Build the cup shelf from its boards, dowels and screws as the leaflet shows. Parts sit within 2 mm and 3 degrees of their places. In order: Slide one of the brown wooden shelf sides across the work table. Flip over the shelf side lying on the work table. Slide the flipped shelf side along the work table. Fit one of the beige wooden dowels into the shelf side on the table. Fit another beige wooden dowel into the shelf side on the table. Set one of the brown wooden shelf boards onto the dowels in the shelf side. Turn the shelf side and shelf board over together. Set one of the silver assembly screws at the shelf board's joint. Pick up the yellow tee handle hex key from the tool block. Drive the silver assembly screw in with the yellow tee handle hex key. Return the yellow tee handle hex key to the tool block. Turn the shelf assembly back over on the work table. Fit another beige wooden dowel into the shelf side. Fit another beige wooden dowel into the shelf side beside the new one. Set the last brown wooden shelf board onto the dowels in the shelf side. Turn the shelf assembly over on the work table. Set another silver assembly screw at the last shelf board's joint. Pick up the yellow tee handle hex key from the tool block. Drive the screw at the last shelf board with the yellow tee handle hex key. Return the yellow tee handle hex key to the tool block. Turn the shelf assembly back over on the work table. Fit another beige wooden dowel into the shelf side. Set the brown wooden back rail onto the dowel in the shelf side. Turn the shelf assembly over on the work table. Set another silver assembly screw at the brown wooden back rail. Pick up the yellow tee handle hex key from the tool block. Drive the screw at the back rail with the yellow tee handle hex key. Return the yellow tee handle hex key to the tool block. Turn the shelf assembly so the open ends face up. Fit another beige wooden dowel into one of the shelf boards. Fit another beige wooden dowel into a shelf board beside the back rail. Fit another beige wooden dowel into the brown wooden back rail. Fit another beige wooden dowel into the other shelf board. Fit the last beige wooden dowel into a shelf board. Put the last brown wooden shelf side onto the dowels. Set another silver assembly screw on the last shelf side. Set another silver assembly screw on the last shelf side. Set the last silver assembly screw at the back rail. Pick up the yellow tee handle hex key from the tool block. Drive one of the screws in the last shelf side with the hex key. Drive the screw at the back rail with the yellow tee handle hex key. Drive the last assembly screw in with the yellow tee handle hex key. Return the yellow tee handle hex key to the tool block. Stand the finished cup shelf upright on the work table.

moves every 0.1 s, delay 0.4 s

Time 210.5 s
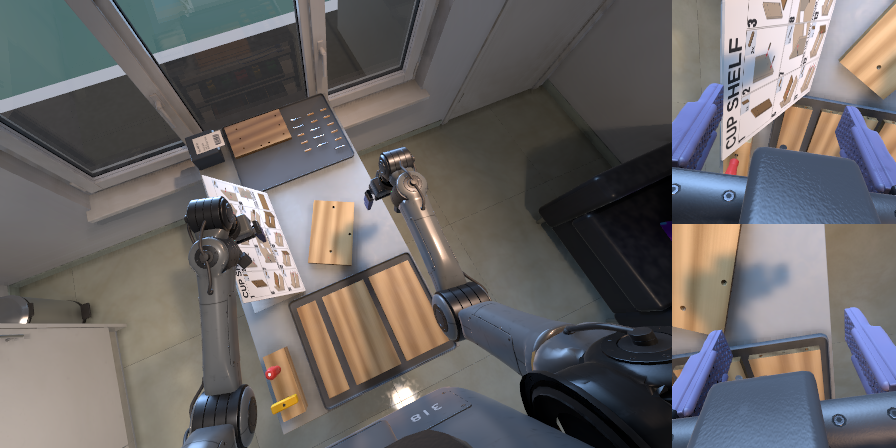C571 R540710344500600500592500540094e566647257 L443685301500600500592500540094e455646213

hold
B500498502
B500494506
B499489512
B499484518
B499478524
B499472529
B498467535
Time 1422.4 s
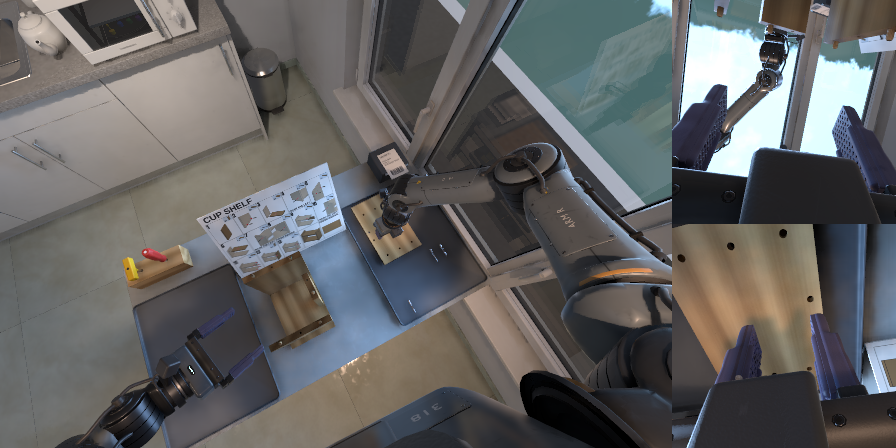C571 R541740323500600501411500455043e581609305 L453660247566542562431501573088e373578159

R484500487500497500500 B511491484
R484500488500497500500 B512491484
R482500486500496500500 B512491483
R482500486500496500500 B512490482
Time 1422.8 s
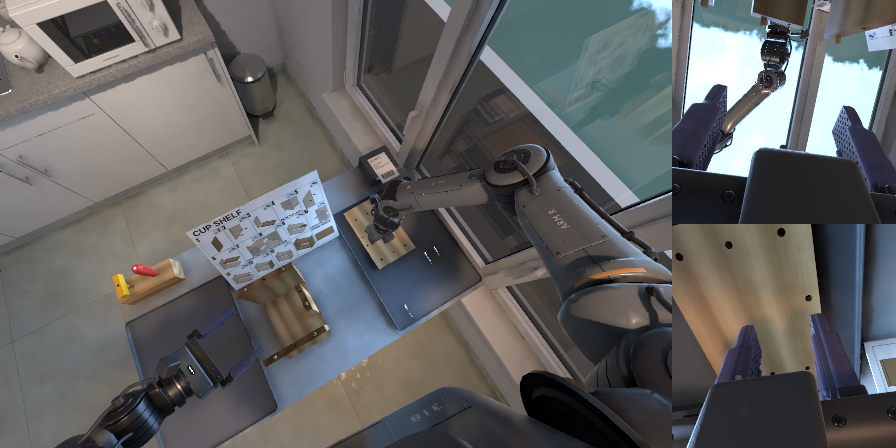C570 R536735328500600501413500451043e578605314 L455655256566542562431501573088e375573168

R483500486500497500500 B513490482
R483500485500497500500 B513490482
R481500484500496500500 B513490482
R482500483499496500500 B513489482
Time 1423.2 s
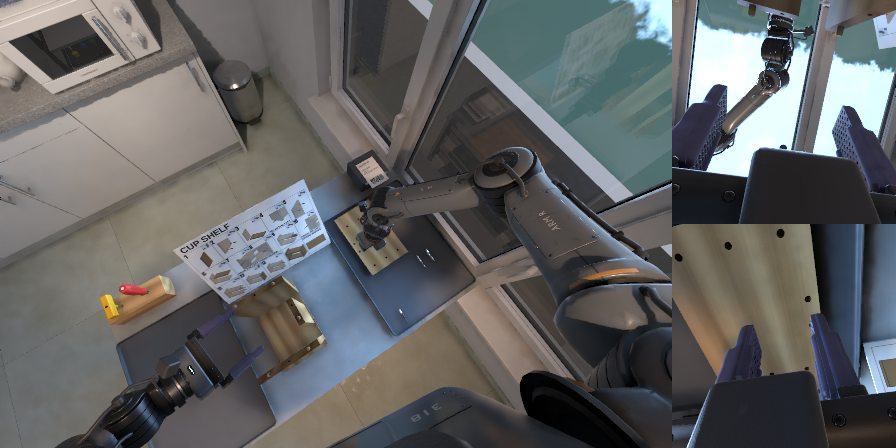C571 R529738313500600501416500446043e575609305 L455659247566542562431501573088e376576159

R482500484500496500500e484502498 B513489482
R483500485500496500500 B513490482
R483500484500497500500 B513490482
R484500483500497500500 B513490482
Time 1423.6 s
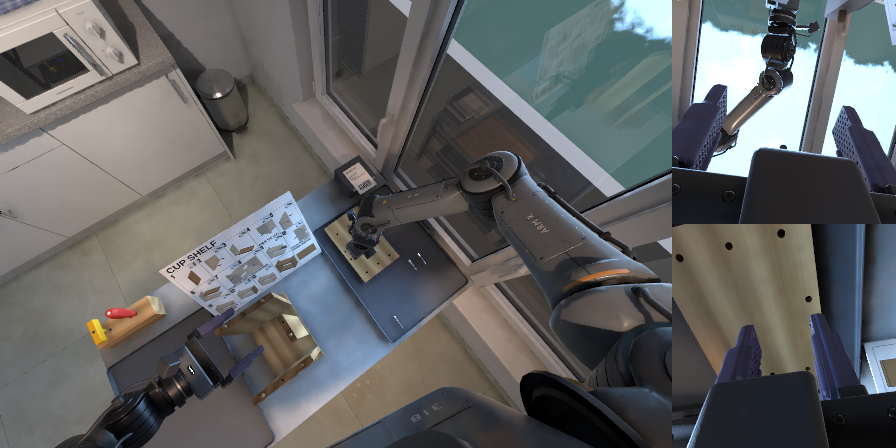C571 R523736308500600501419500442043e572609305 L458656248566542562431501573088e378574160

R485500484500496500500 B512490482
R484500484500496500500 B512490483
R485500484500497500500 B512490483
R486500485500497500500 B512491483
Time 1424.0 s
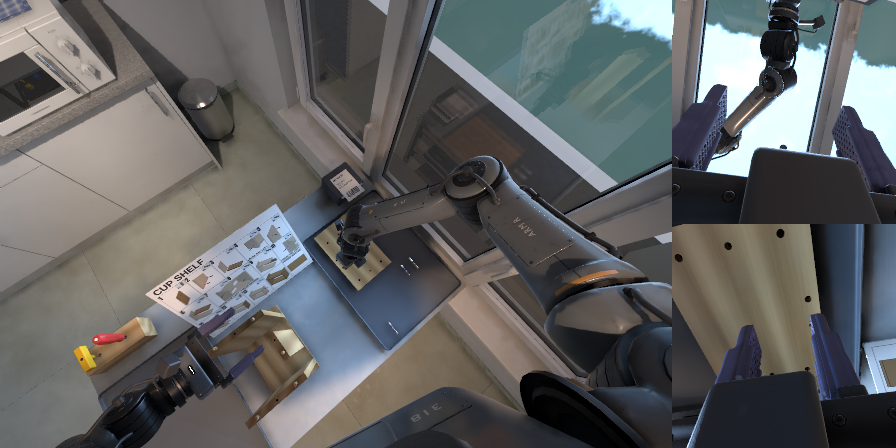C571 R514738298500600500422500438043e564613301 L456659246566542562431501573088e376576158

R488500485500497500500 B511491484
R487500484500497500500 B511492485
R488500485500497500500 B510492486
R488500487500497500500 L499500500 B510492487
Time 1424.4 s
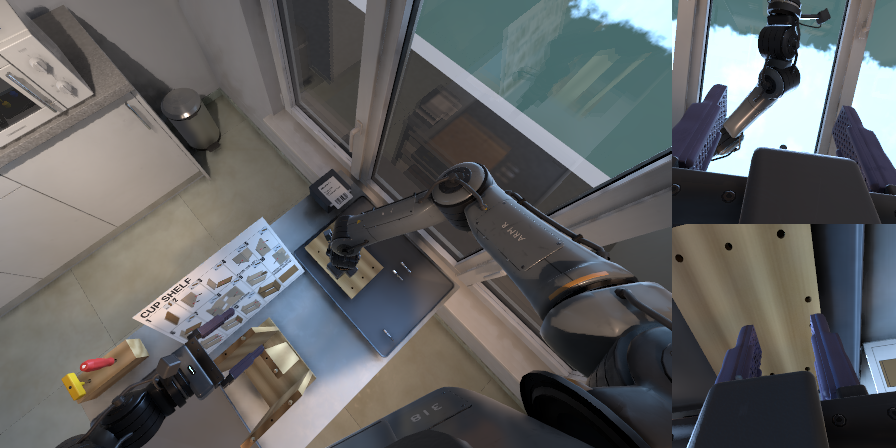C571 R508740294499600500426500433043e559616303 L457660249566542563431501572088e378578160

R491500487500497500500 B509493487
R491500488500498500500 B508494488
R491500488500498500500 B508494489
R492500489500498500500 B507494490
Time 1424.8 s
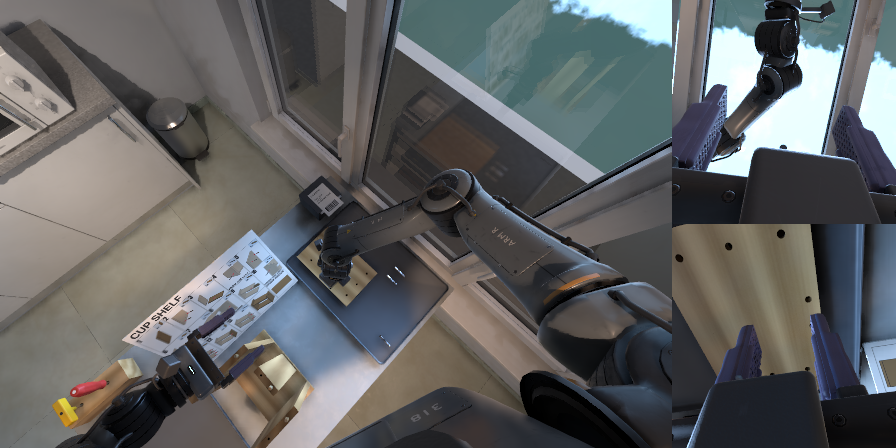C571 R497740290499600500429500430043e550618304 L452660252566542562431501573088e372578164

R494500492500498500500 B506495491
R494500491 B506496492
R495500492500499500500 B505496494
R496500495500499500500 B504497495
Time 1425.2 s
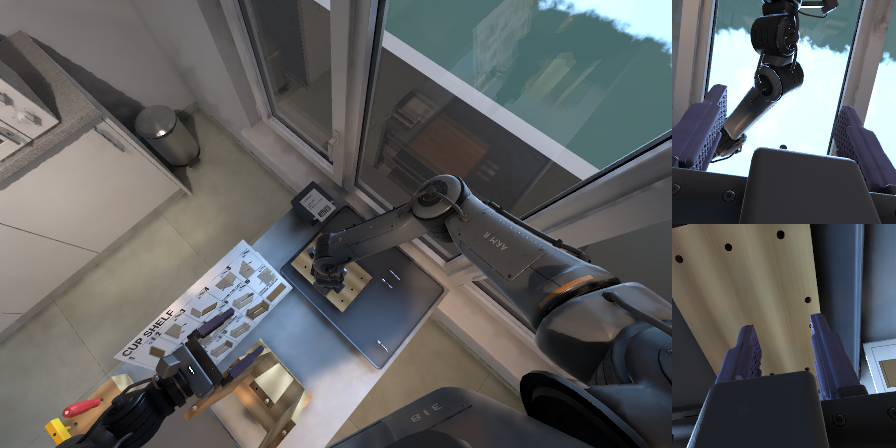C571 R495740279499600501432500427043e548620296 L454661246566542563431501572088e375578158

R498501496 B503498496
R497500497500499500500 B502498497
R498500498 B501499498
R500500499
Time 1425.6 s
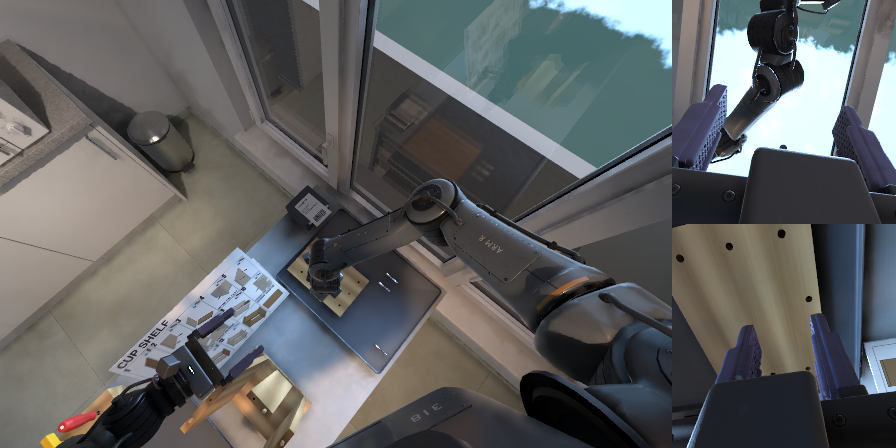C570 R492742276499600501433500426043e545622294 L453663246566542562431501573088e373580159

hold
hold
hold
R499503501 L503502502498498500500
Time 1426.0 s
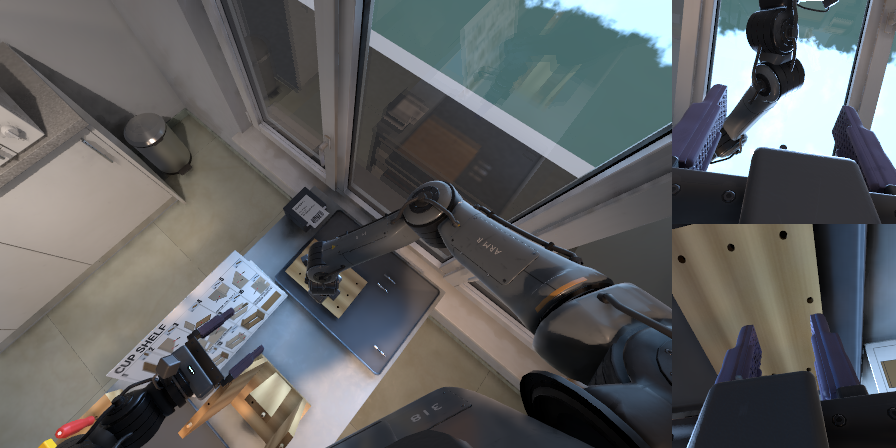C571 R492739273500600500434500425043e544619292 L454660244566542563431501572088e375577157

R499507503499500501500 L506505505496495499500
R498512506 L510509510493492498500
R498517509499500501500 L515512514490490498500
R496520510498500502500 L516513516489488498500
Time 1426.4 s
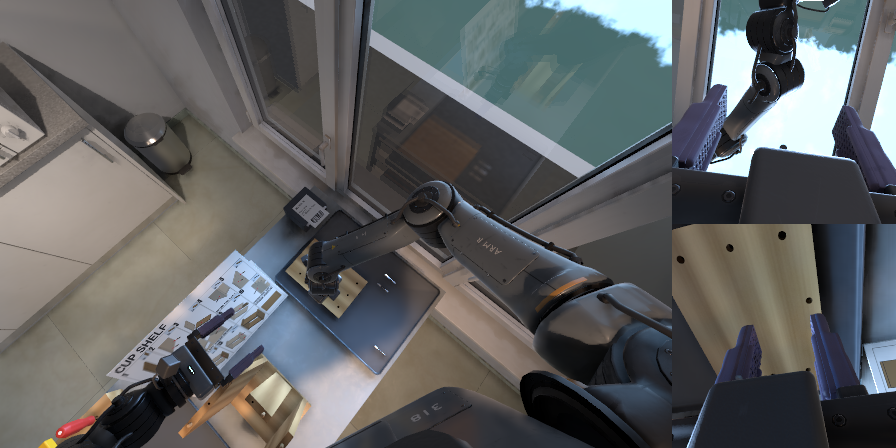C571 R492739273499600500434500425043e544619292 L454660244565542563430501572088e375577157

R497519510497500502500 L517514516489487498500
R500515512496499503500 L517514516488487498500
R504511515496499505500 L517515515488487498500
R509506517495500505500 L517515514489487498500
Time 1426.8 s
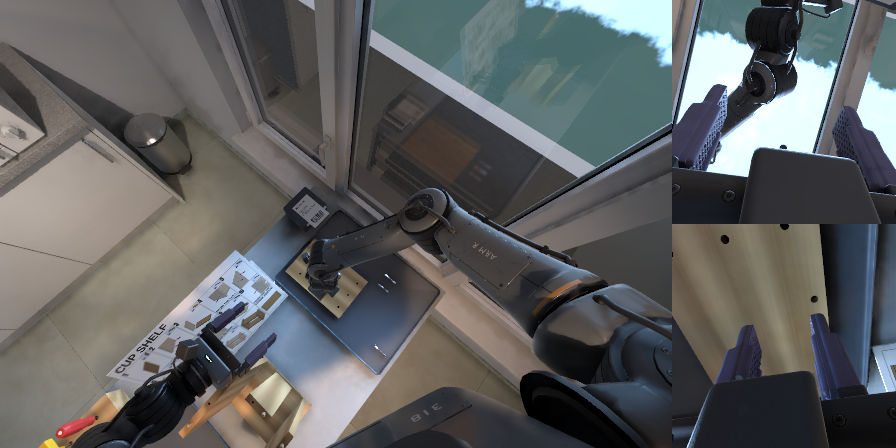C571 R491745276498600499434498425043e543622290 L459664249558548565422511561088e374582164

R511502517493500506500 L517516513488488498500
R511499518493500506500 L514517513488488499500e509519534
R512499519493500506500 L512520512488487499500
R512499518492499507500 L511523511489487498500
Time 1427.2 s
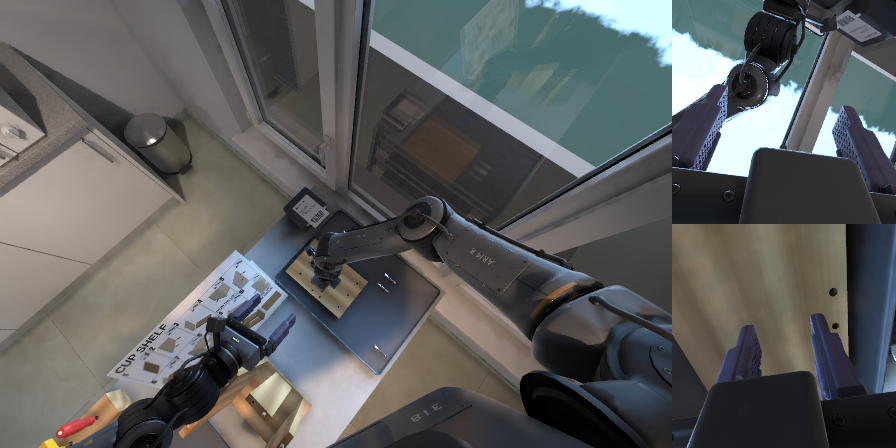C571 R491752282493599492435489425043e543624287 L467671256547558566412524541088e375592177

R512500517492499507500 L509525510489487498500
R511501516494499506500 L508526509488488498500
R509502512494500505500 L507526509488488498500
R508503510495500504500 L507526508488487498500
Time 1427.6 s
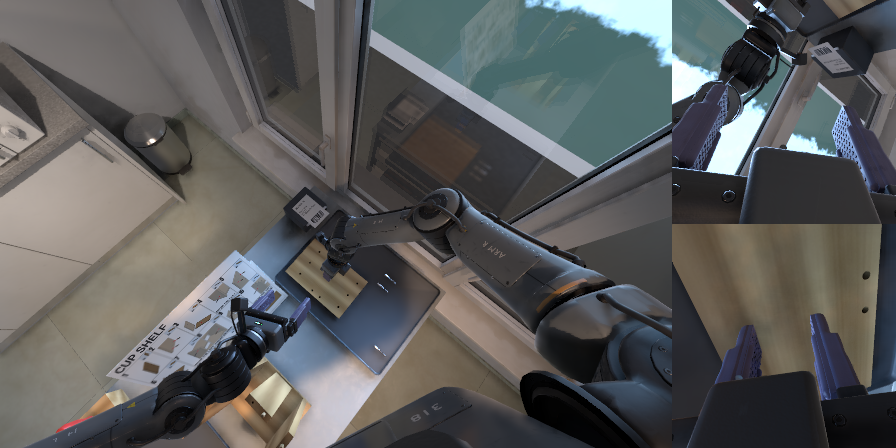C571 R496752289484597481437475426043e550623290 L473679262536569563407532518088e379601191

R506504507496500503500 L508526508489487498500
R504503504497500502500 L508525508489488498500
R503502503498500502500 L508524507489489498500
L508524508489488498500
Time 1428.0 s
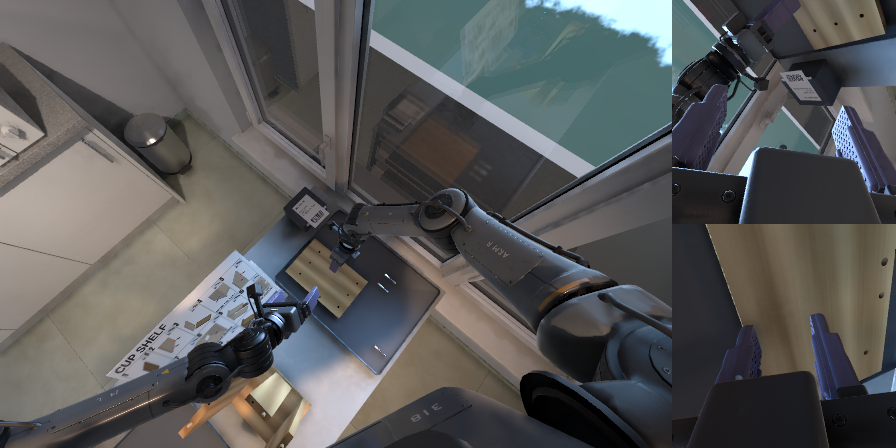C571 R501752296476593471440462429043e553624291 L476691266527578556407536494088e385609201

L509526508488488498500e524518516
L509528508488488498500
L508531508488487498500
L506537506488487498500
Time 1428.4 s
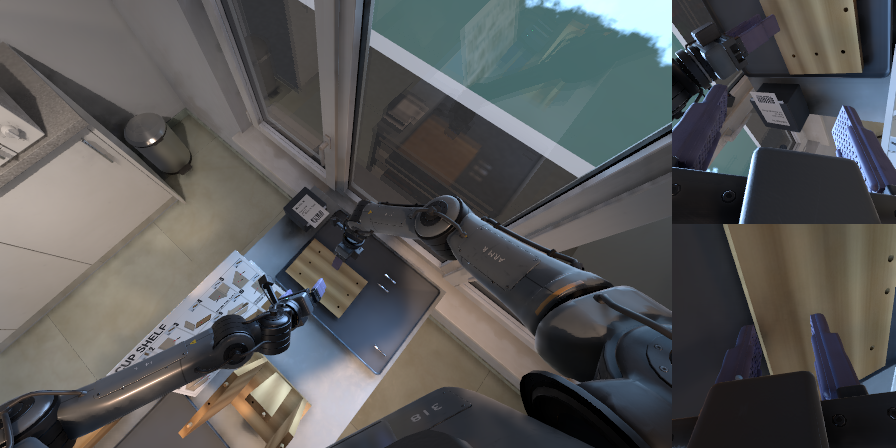C571 R503753298472591468442458431043e551626288 L480702270520586547412536471088e393617209

L503542506489488498500
L501544506489488498500
L501544506489488498500
L502540505491490498500
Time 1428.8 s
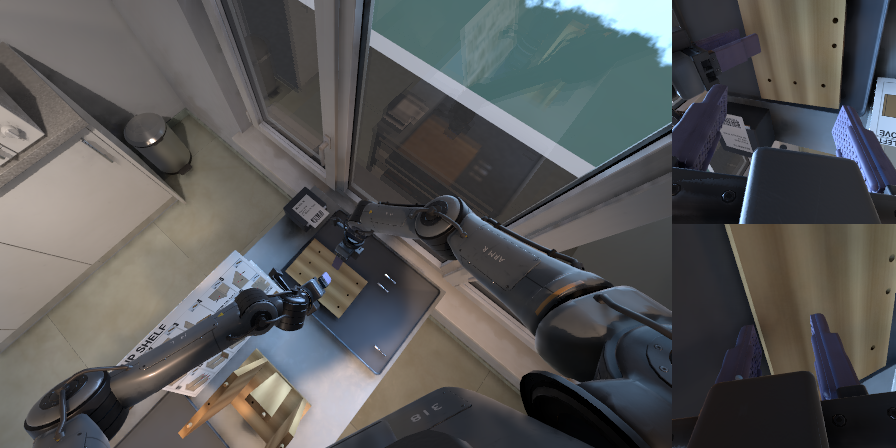C571 R503753298472591468442458431043e551626288 L484715273515593533421532448088e405625214

L502535505493493499500
L501529504496496500500
L501524502
L500521500
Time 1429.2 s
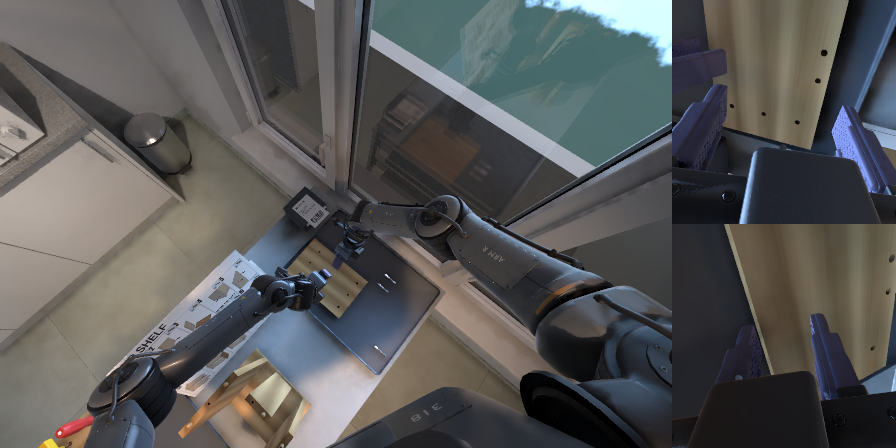C571 R503753298472591468442458430043e551626288 L485735276514597520433524430088e419633218

L500519501
L501514502
L501509501
hold
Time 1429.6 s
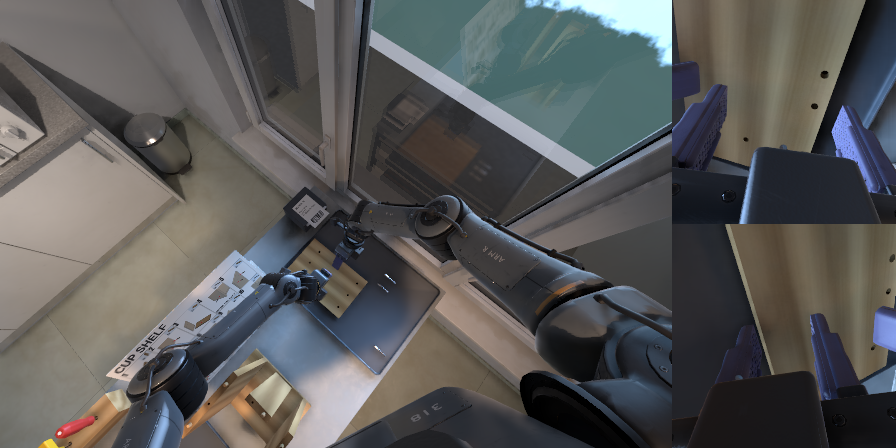C571 R503753298472591468442458430043e551626288 L485748277513598515437520425088e430636221

L499501499
hold
L500500500
hold
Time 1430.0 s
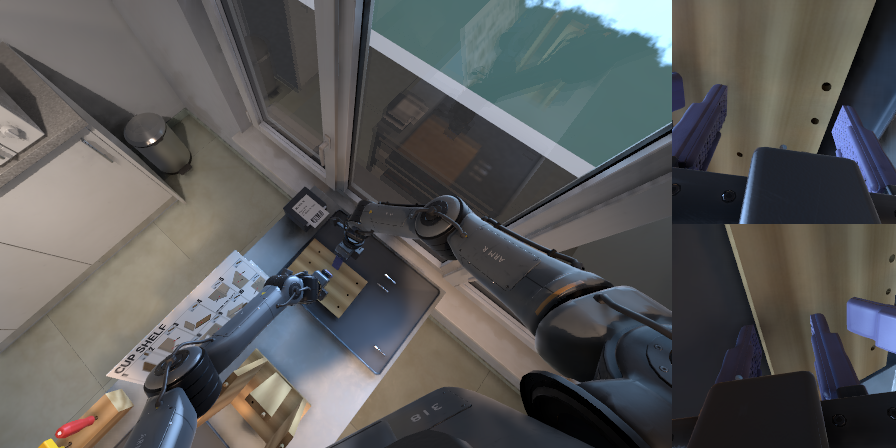C571 R503753298472591468442458430043e551626288 L486753278513598516437520425088e436638222

hold
L500500500
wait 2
R500502500 L501502500
R500504500 L501504500
R500506499 L500505499
R500506499 L500506500
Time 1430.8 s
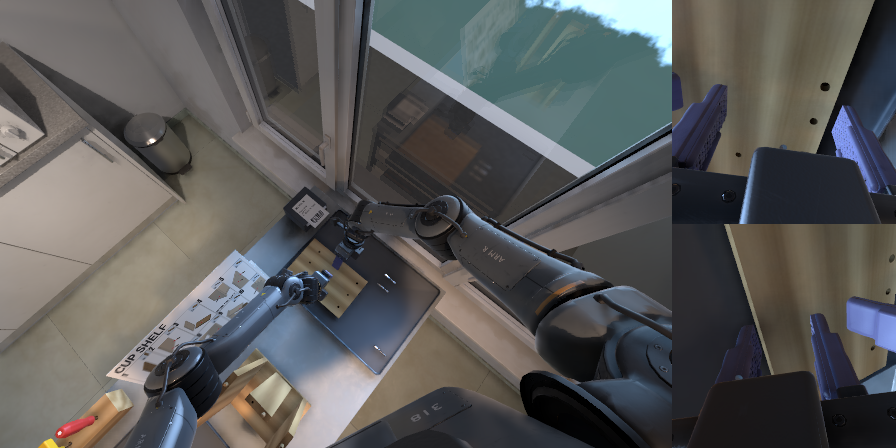C571 R503753298472591468442458431043e551626288 L485753277513598516437520425088e436638222

R500506500 L501506500
R501506501 L501505500
R499505499 L500504501
R498504499 L500504502
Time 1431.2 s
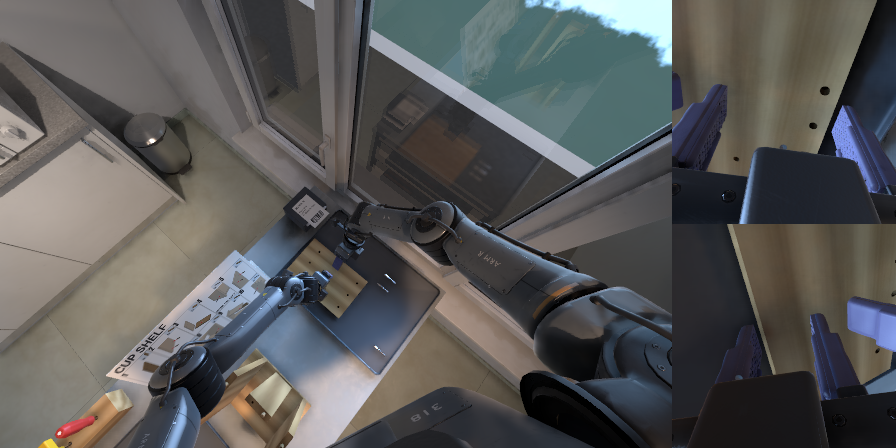C571 R503755298473591468442457431043e549627286 L486755277513598516437520425088e437638222

R498502499 L501502502501500499500
R498501497499500500500 L502500502
R498500497
R498500498499500501500 L502499502
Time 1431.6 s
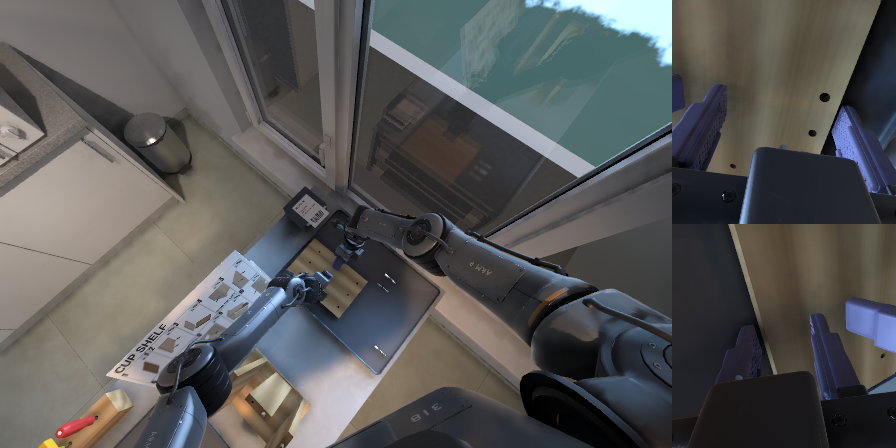C571 R503757298472590468442457431043e546630281 L486758278513598516437520425088e440638223

R498500498 L503499503501500499500
R497500496 L503499504
hold
hold
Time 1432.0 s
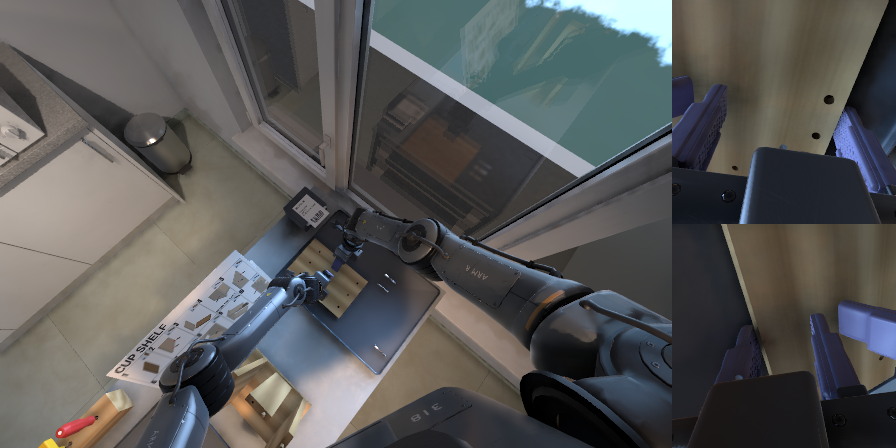C571 R502758297472590467442457431043e544631279 L486758278514598516437521425089e441638223

R496499496 L503499504
R496499495 L504499505
R495499494 L505499506502500498500
R494499493498500502500 L506499507
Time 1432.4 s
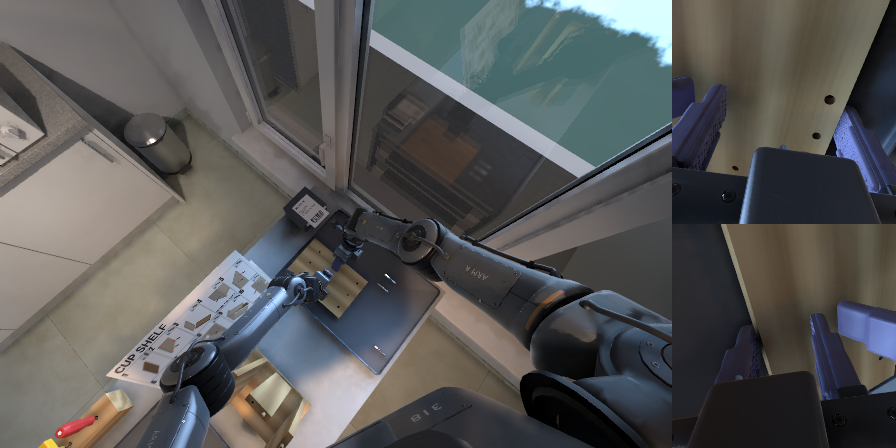C571 R502758297472590467442457431043e544631279 L486758278514598516437521425089e441638223

R493499492 L506499508
R492499491 L507499508503500498500
R491499491 L508498509
R491499490497499503500 L509498510
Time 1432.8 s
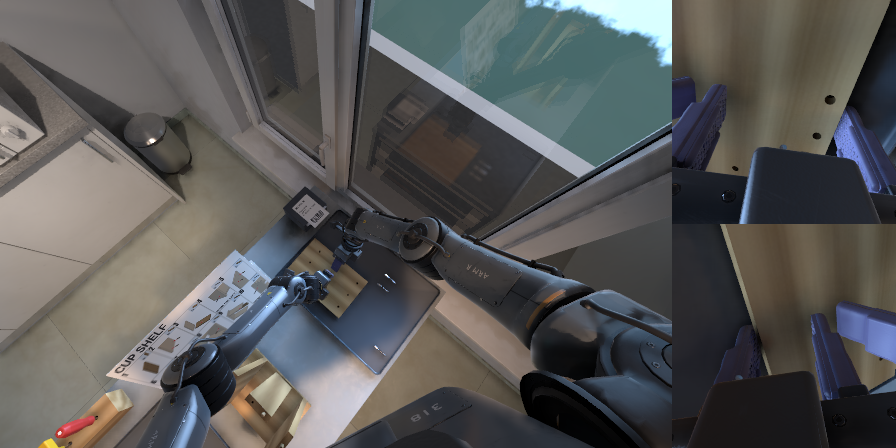C571 R502758297473591468442458431044e544631280 L486758278514598516437521425090e442638223

hold
L509497509
R492498488 L509496509
R491496488 L509495509
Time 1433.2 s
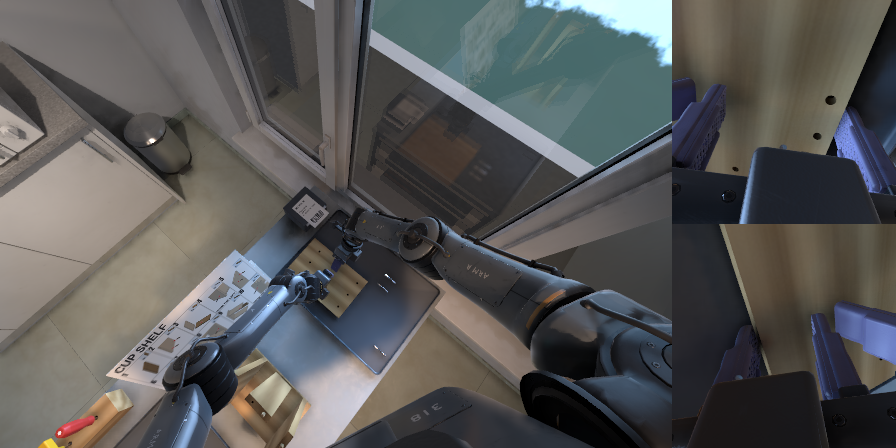C571 R502758297473591468442458431044e544631280 L486758279513598515437520425090e442638224

R491495489 L509494509
R491495489 L508492509
R492496490 L509492509
R492496490 L509493509
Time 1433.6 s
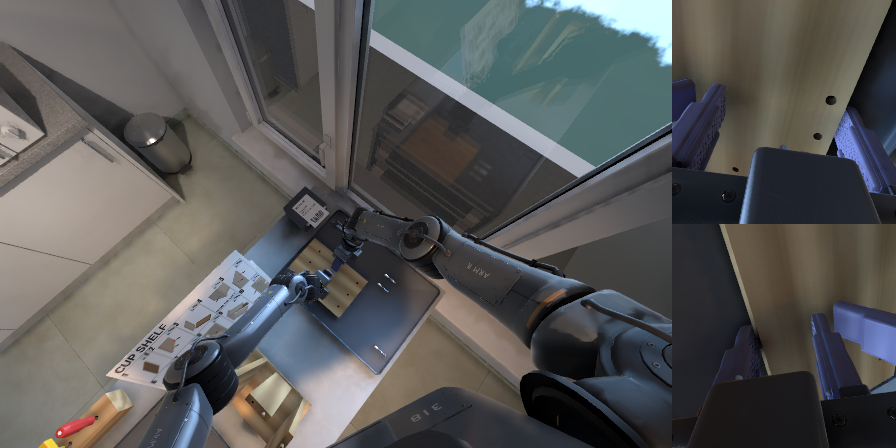C571 R502758297473591468442458431045e544631280 L487758279513598515437520425090e443638224

hold
hold
hold
R491498489 L509494509
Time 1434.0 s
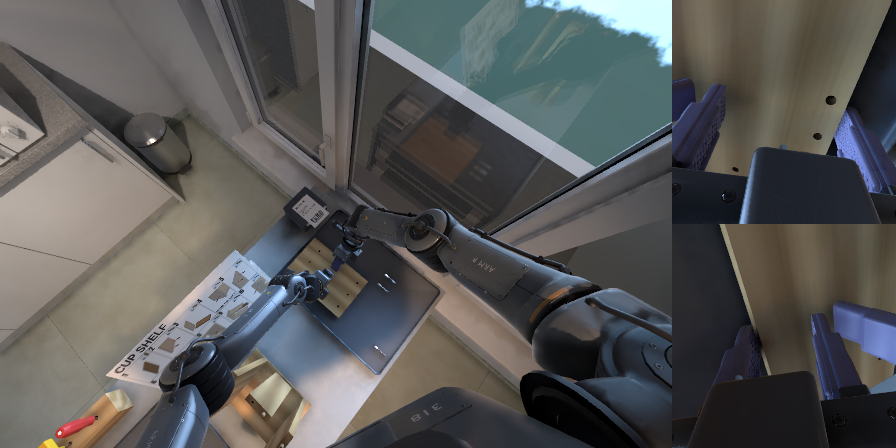C571 R502756297472591468442458431045e547629283 L487757279513598516437520425090e441638223

R491496489 L509493509
R491495489 L509492510
R491494489 L509491511504500497500
R490493488 L509490510
R490493487496499503500 L510489510
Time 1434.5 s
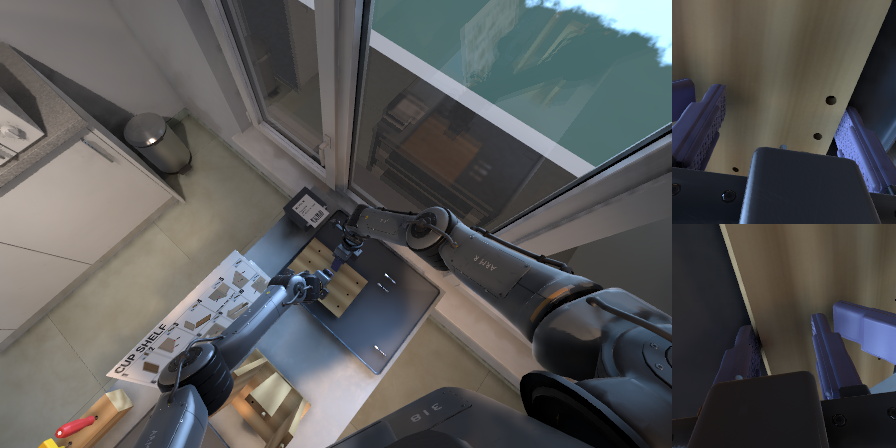C571 R502756297472591468442458431045e547629284 L487756278513598516437520425091e440638223

R490493487 L511489511503500496500
R490493487 L510490511
R489494486 L511490511
R489496486 L511491511
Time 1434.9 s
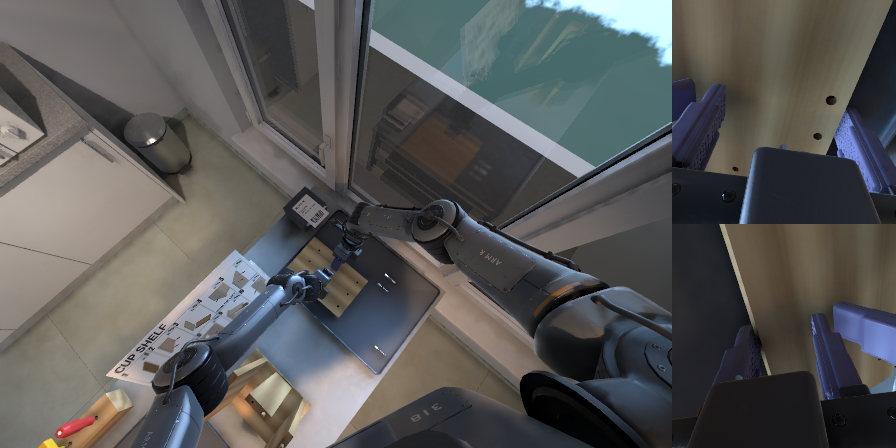C571 R502754297472591468442458430045e550627287 L486755279513598516437521425091e438638223

R489497486
hold
L512494511
hold
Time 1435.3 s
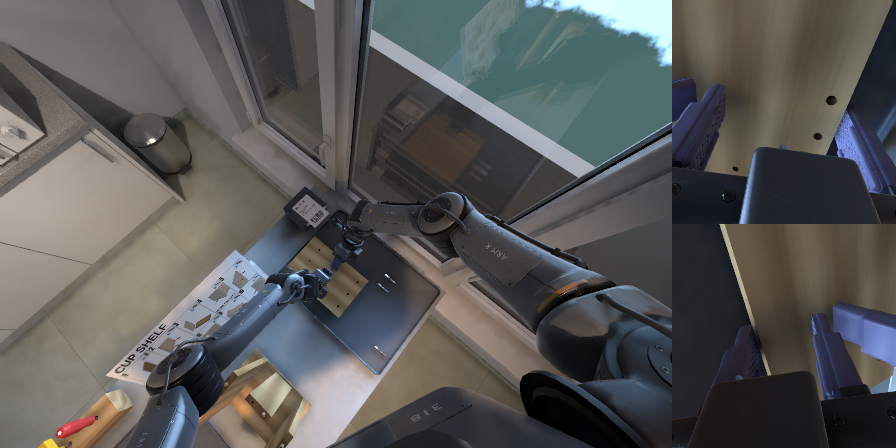C571 R502752297473591468441458431045e552625290 L486752279513598515437520425091e436637223

hold
B494499500
B483497500
R491499484495499504500 B472494500
B461492500
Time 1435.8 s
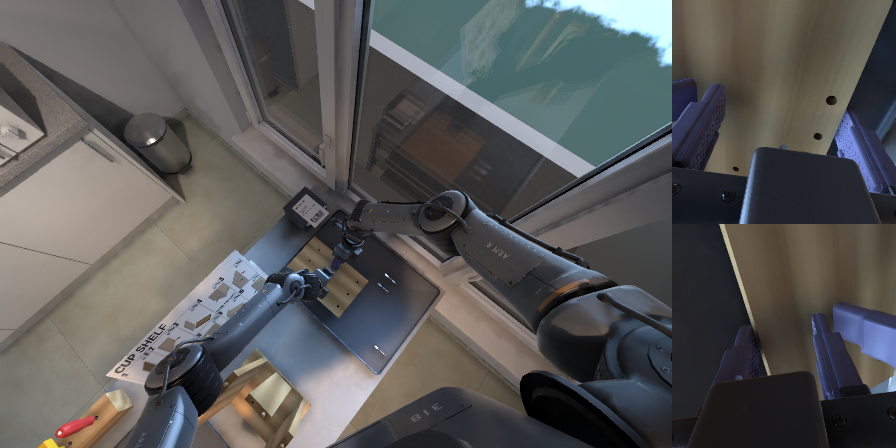C571 R502752297473591468441458431045e553625290 L486752279513598515437520425091e436637223

B452491500
B446489500
B441488500
B439488499
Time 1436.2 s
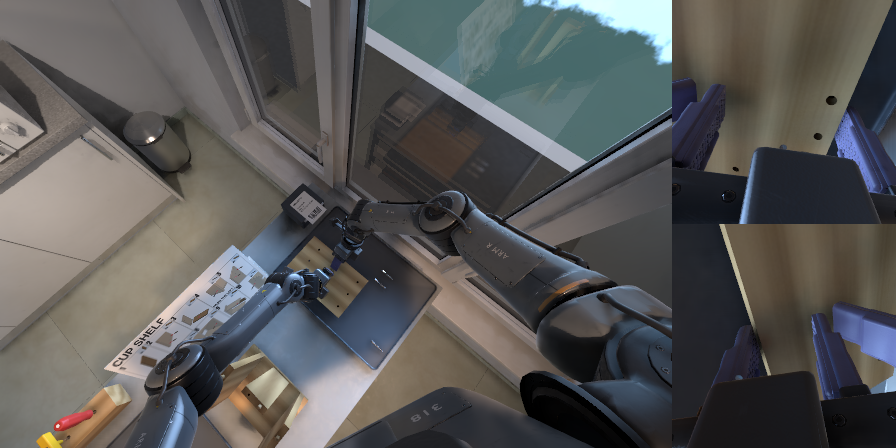C570 R502750300472591468441458431045e553623293 L486750282513598515437520425091e436636226

B438488499
B440488500
B445489500
B451491500
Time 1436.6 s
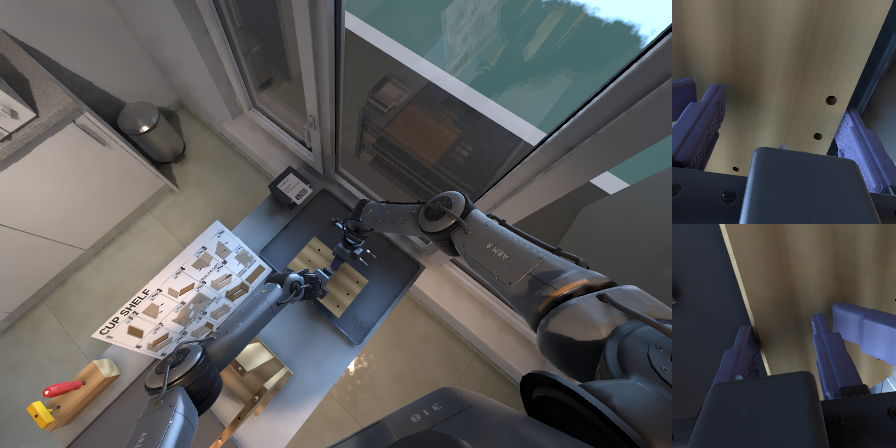C571 R505752298472590468441457431045e556625290 L490752279513598515437520425091e440637224

B459492500
B469494500
B480496500
B491498500
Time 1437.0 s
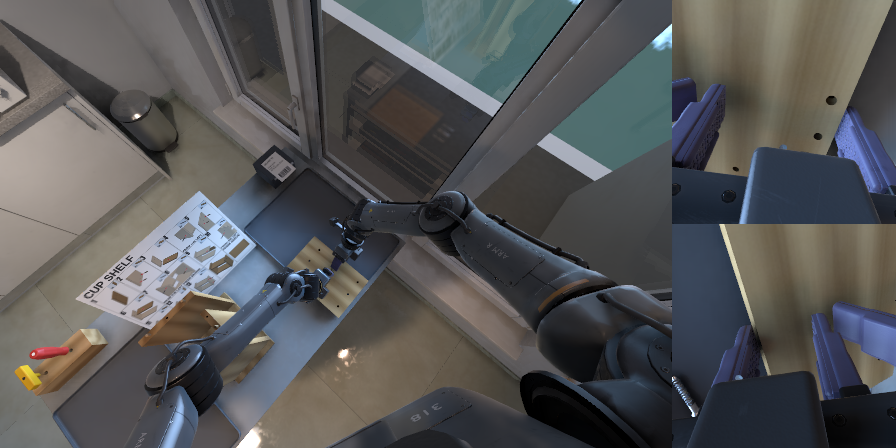C571 R504754294472590467441457431045e554627287 L488754276513598515437520425091e438639220

hold
hold
hold
hold
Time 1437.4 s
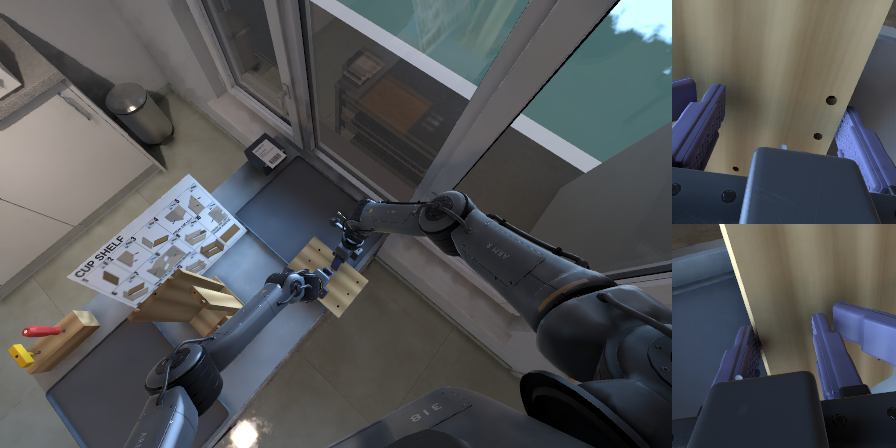C571 R502752301472590468441457431045e553625294 L487752283513598515436520425091e435637228

hold
hold
R489500487 L511495511
R489501487 L511497511
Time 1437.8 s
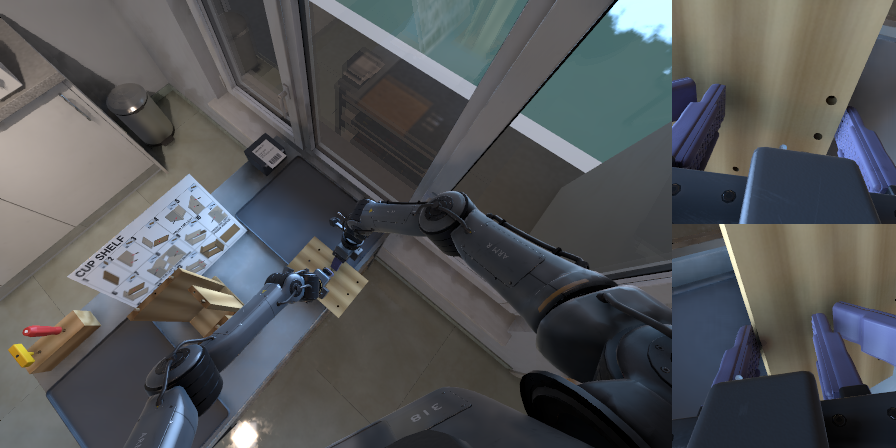C571 R501751302472590468441457431045e552625295 L486752284513598515436520425091e435637228

R489502486 L511498511
R489502486 L511499511
R489502486 L511499511
R489502486 L511499511
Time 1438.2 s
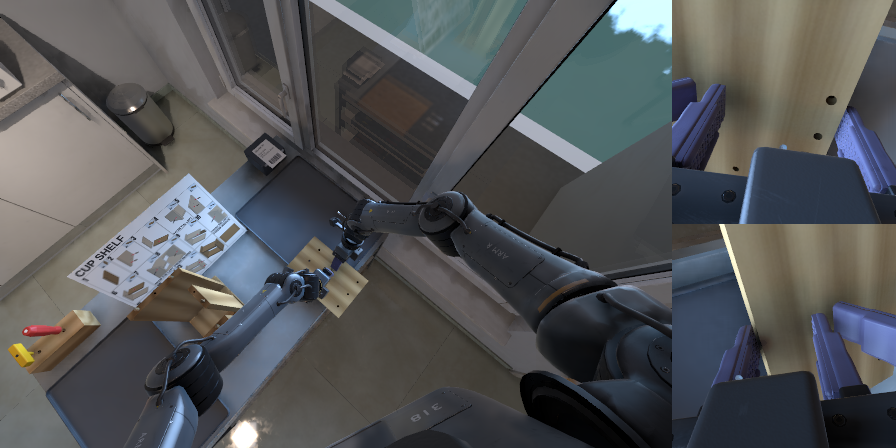C571 R501752302472590468441457431045e552625294 L486752284513598515436520425091e435637228

R489502487 L511499511
R489501487 L511499510
R491500488497499503500 L510498508
R493500490 L508497506503500497500
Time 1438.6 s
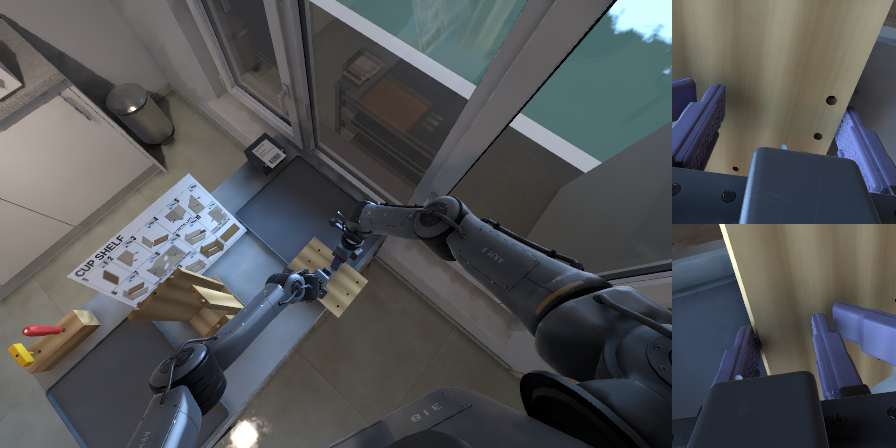C571 R501753302472590468441457431045e550626293 L486754284513598515436520426091e437637229

R495500492498499502500 L507498504503500498500
R497500495 L505498502502500498500
R499500497499500501500 L503499501
R500500500 L501500500501500499500
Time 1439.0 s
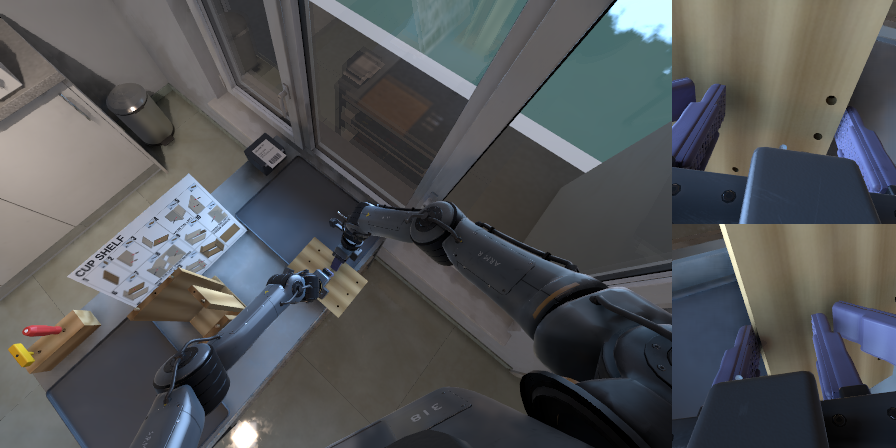C571 R501754302472591468441457431045e548627291 L486755284513598515437520425091e438638229

R501500501499500500500 L499500498
R502500502500500500500 L498500497500500500500
R502500502 L497501497
hold
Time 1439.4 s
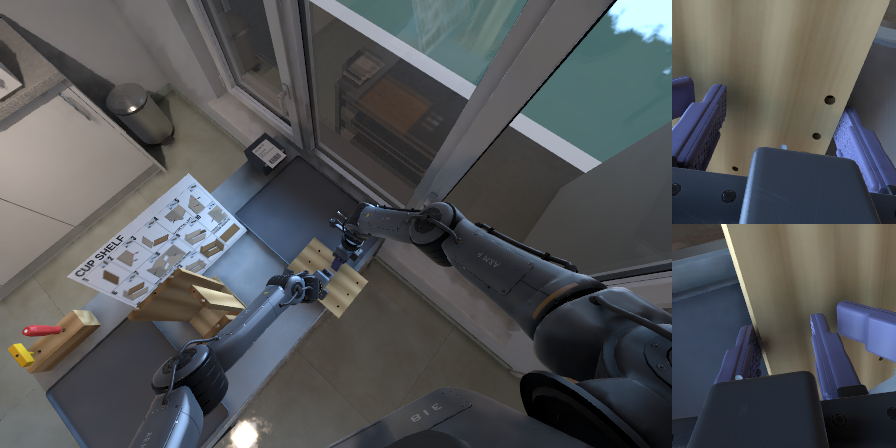C571 R501755302472591468441458431043e548627291 L486755284514598516437521426089e437638228

hold
hold
R501497500 L500495500
R502493499 L500490500
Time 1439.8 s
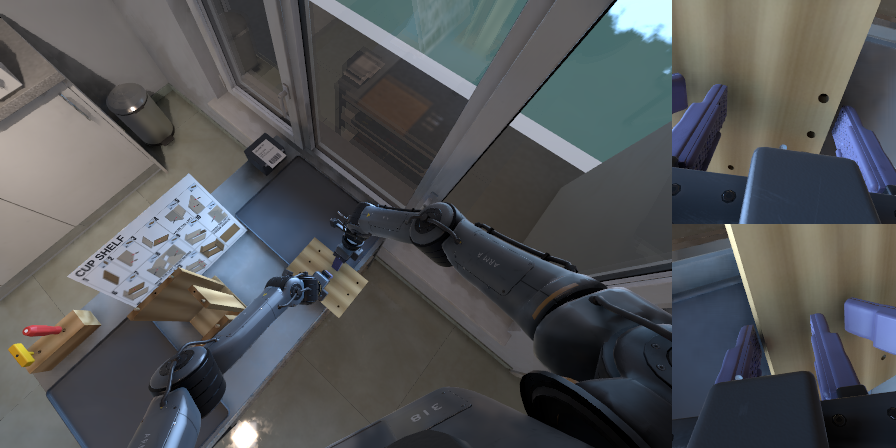C571 R502755303472591468441458431043e548628291 L485755283513598516437521425088e436638228

R503488500501500500500 L499484501
R503485498501501500500 L498479500
R503487495504503502500 L496471500502500498500
R502492491506505504500 L493463501504499497500
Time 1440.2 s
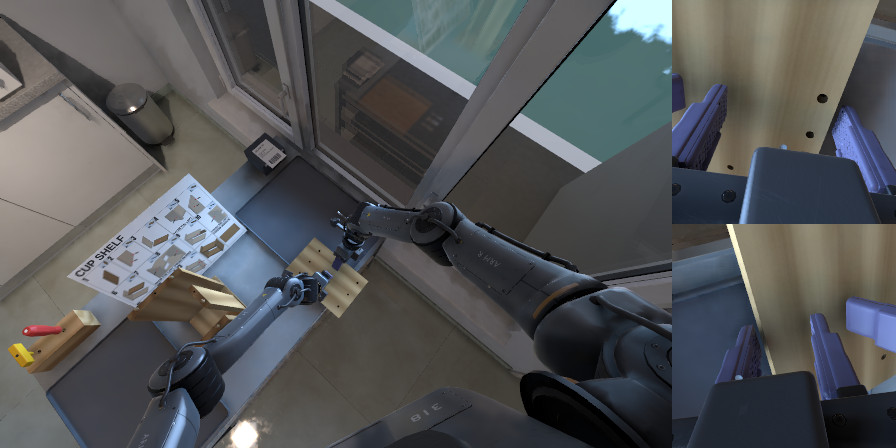C571 R502754303472590468442457431043e549627291 L485754282514598516437521425088e435638227

R502496488509508506500 L490457502505499496500
R501498487511510507500 L489454504506500494500
R502499485512511507500 L488453504507500494500
R501499485512511507500 L487453505508500494460
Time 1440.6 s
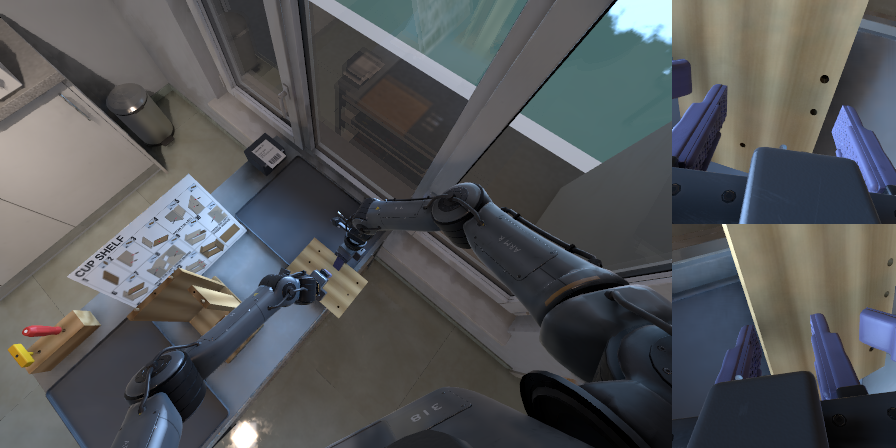C570 R503749302471591472441459431043e560622299 L484744283515597517437523426088e426636225

R502499486512510507500 L488455504508500493460
R501499487511510507500 L489457504509499492460
R501499486511510507500 L488457504511499491500
R501498485512510507500 L487456506513500490500
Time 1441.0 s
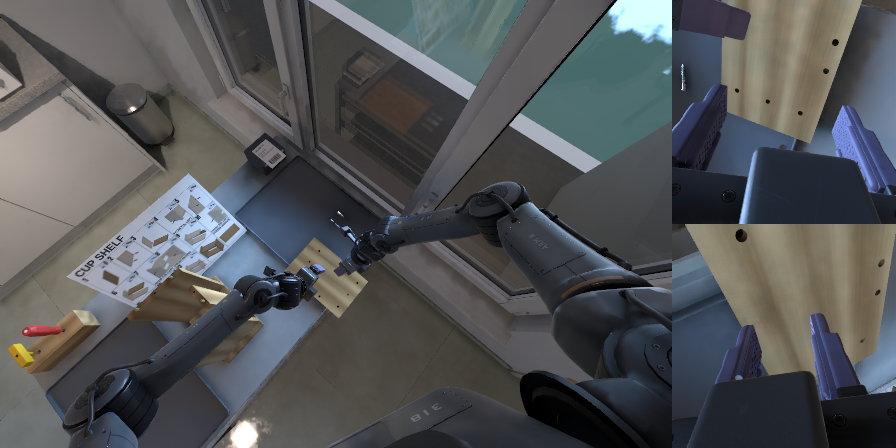C571 R504748296460591491434464433043e576623298 L479724284521594526440534428088e409631218

R502498485513510507500 L486455505514500489500
R503498486512510508504 L485454504514499488500
R504498486509510509500 L486453503514499488500e478478470
R505498486505510511500 L487453503514499489473
